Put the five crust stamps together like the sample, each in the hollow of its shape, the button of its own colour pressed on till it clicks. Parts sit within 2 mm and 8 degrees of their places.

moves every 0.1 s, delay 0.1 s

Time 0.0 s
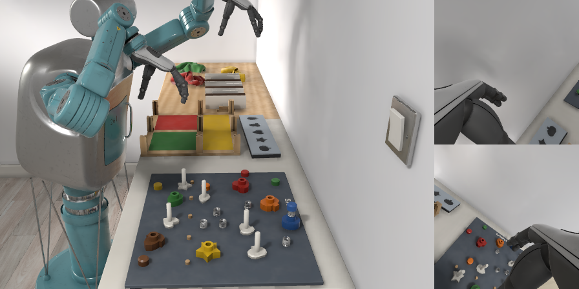C524 R465594526499600501599501485096t515488623i521606624m504606625e429584469 L519565598500600499401500515096t515512623i521394624m504394625e481565654

hold
R501501498t500506501i500494501m500494500
R504504495500499500500t500511501i500489501m500488500e492503495
R509508489500498500500t500511501i500488501m500488500e483504491
R514512482500497500500t500512500i500488500m500488500e474506488
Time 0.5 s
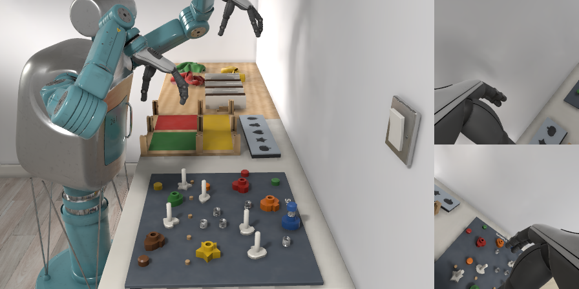C524 R466596524499600501599501486083t515498624i521595626m504596625e425585468 L519565598500600499401500515096t515512623i521394624m504394625e481565654

R519516476500496500500t500512500i500489500m500488500
R523520472500494500500t500512500i500489500m500488500
R527523469500494500500t500513500i500489500m500488500
R529523467500494499500t500511500i500489500m500489500
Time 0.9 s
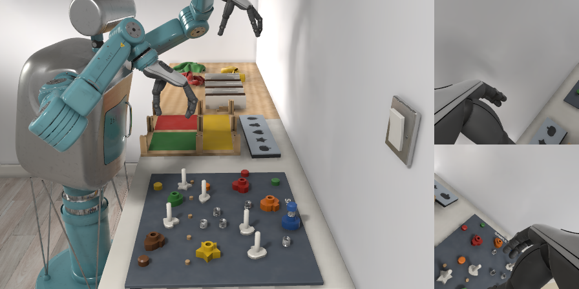C524 R476603513498600501600502493055t515511624i521582626m504582625e415591463 L519565598500600499401500515096t515512623i521394624m504394625e481565654

R528522466500494499500i500496500m500498500
R527522465500493499500t500499500i500498500m500498500
R527522465500494499500t500502500i500498500m500498500
R526522466500494499500t500509499i500491499m500495499
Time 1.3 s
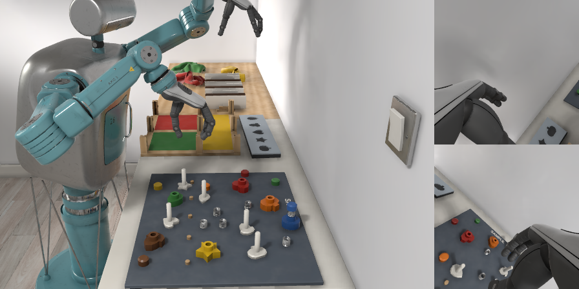C524 R487613499498600501600502503045t515517625i521576626m504577625e409596461 L519565598500600499401500515096t515512623i521394624m504394625e481565654

R524519469500495500500t500502500i500498500m500498500
R521516474500495500500t500507499i500496499m500497499
R516512481500496499500t500497500i500503500m500500501
R509508488
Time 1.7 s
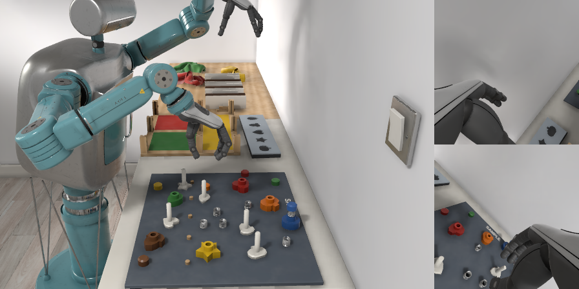C524 R496620488498600501599502510034t515523624i521571625m504573625e410599461 L519565598500600499401500515096t515512623i521394624m504394625e481565654

R504504494
hold
Ri500501500
hold
hold
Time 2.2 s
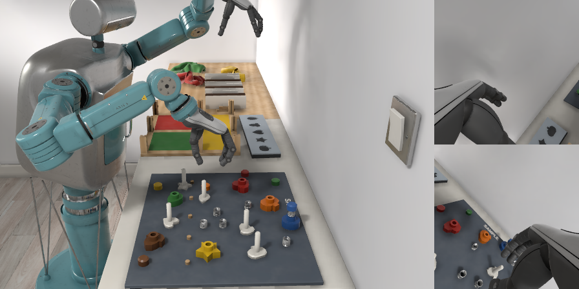C524 R497621486499600501599501510039t515520624i521574625m504574626e410599461 L519565598500600499401500515096t515512623i521394624m504394625e481565654

R502501498500499500500t500503500i500497500m500497499
R506503494t500505500
R510506488500498500500t500502500i500499500
R514508483500497500500t500505500i500497500m500498500
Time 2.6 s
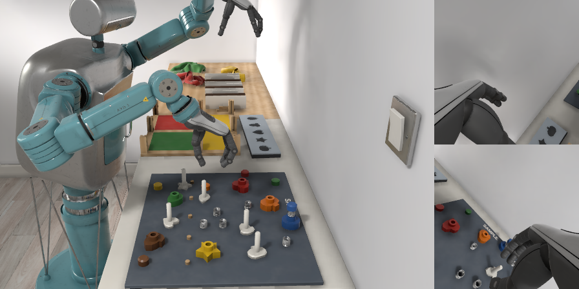C524 R499622484499600501599501512034t515523624i521572625m504571625e411600462 L519565598500600499401500515096t515512623i521394624m504394625e481565654

R518509475500496500500t500499500i500499500m500500501
R522511469500496500500
R525513467499496500500i500501500m500501500
R526515467499496500500
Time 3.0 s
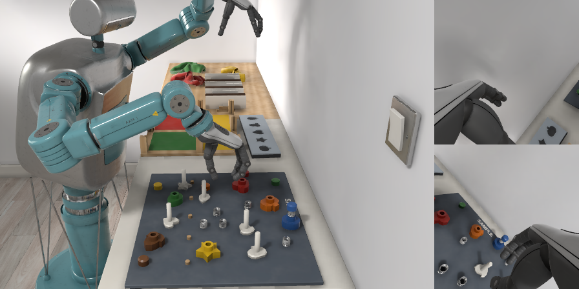C524 R508626472498600501598502518034t515523624i521571625m504571626e418602463 L519565598500600499401500515096t515512623i521394624m504394625e481565654

R526515466499495499500e526501509
R525515465500495499500
R523516467500496499500
R520519471499496500500
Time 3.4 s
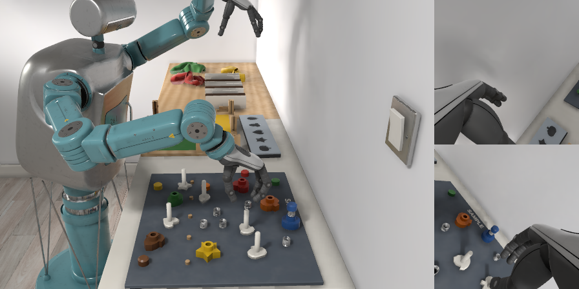C524 R518633458499600502597501524034t515522624i521571625m504572625e430602468 L519565598500600499401500515096t515512623i521394624m504394625e481565654

R514522480
R508522489499498500500
R504518494
R503512497
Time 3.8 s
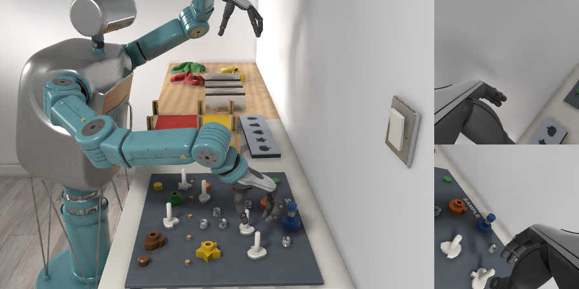C524 R523642452498600501596502528034t515522624i521571625m504572625e438604473 L519565598500600499401500515096t515512623i521394624m504394625e481565654

hold
R501501500
hold
hold
R501502500
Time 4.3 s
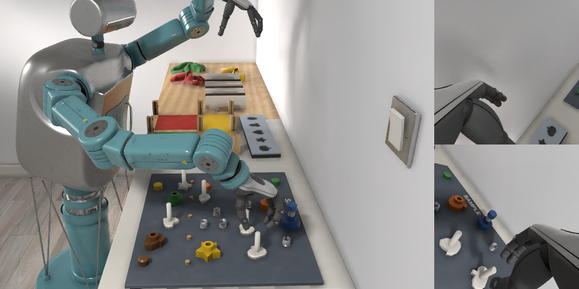C524 R523643451498600501596501528034t515522624i521571625m504572625e438604474 L519565598500600499401500515096t515512623i521394624m504394625e481565654

R501504501
R501508502
R500511503
R500514502
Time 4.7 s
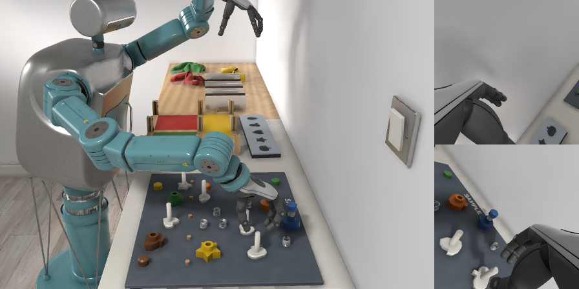C524 R523646452498600501596502528034t515522624i521571625m504572625e438606474 L519565598500600499401500515096t515512623i521394624m504394625e481565654

R500515501
R500516500
R501514499
R501510499
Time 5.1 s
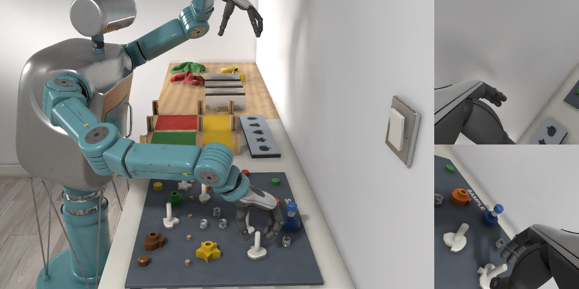C524 R523652452498600501596501528034t515522624i521571625m504572625e438608474 L519565598500600499401500515096t515512623i521394624m504394625e481565654

R501506500
hold
hold
hold
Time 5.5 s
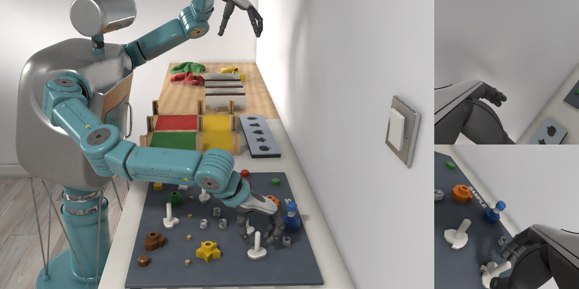C524 R524654452498600501596501528034t515522624i521571625m504572625e438609474 L519565598500600499401500515096t515512623i521394624m504394625e481565654

Rt500504500i500496500m500495500
hold
Rt500504500i500496500m500495500
Rt500503500i500496500m500495500
Rt500503500i500496500m500495500
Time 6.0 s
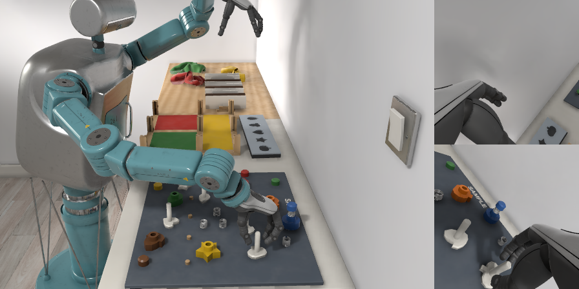C524 R524654452498600501596501528025t515527624i521567625m504566625e438609474 L519565598500600499401500515096t515512623i521394624m504394625e481565654

Rt500503500i500496500m500495500
Rt500503500i500496500m500495500
Rt500504500i500496500m500495500
Ri500495500m500495500
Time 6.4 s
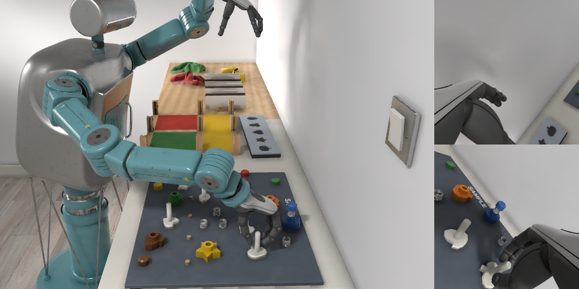C524 R524654452498600501596501528016t515530624i521562625m504560625e438609474 L519565598500600499401500515096t515512623i521394624m504394625e481565654

Rt500504500i500495500m500495500
Rt500504500i500495500m500495500
Rt500504500i500495500m500495500
Rt500504500i500495500m500495500
